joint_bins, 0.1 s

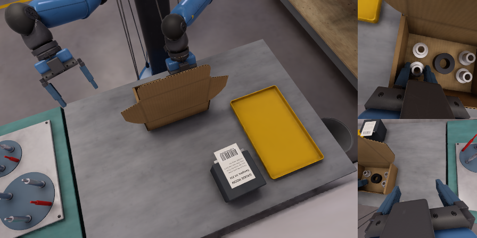R joints 28 -12 131 31 -92 -44, 436 -276 170, 58 27 -76, 42 -91 0, 94. L joints -38 -12 111 -19 -82 48, 397 59 31, 43 8 -90, 17 -99 0, 38. Torso joints 765. Base. Camera 829 -23 724, -41 4 -91, 19 98 -4

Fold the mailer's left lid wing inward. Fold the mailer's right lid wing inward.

128 128 128 128 128 128 255 128 128 133 128 123 126 103 128 128 128 128
